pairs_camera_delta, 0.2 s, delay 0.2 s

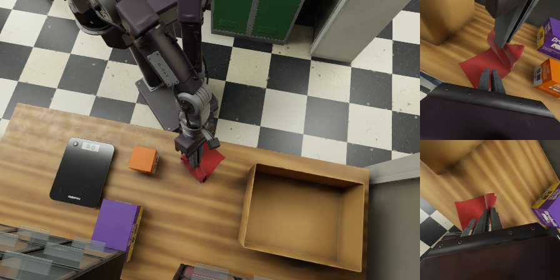R -46 66 780, -4 62 79, -63 60 -50, 7. L -40 34 859, 4 92 39, -100 5 -1, 8. Camera 864, 0 -27 -96

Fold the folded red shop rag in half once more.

R: position x=+14 y=-12 z=+11 rotation rx=-6.5 ry=-5.8 rz=+1.6 grip=-3 | L: position x=+150 y=-59 z=+17 rotation rx=+4.7 ry=-4.4 rz=-14.6 grip=+10
